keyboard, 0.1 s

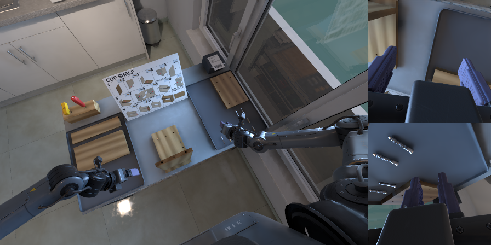R 232 862 287, -14 79 59, -98 -21 5, 26. L -258 747 1, 19 98 9, -90 21 -38, 94. Base. Camera 958, 0 94 33, 100 0 0

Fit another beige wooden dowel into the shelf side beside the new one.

R> d21 f4 i2 q3 l1
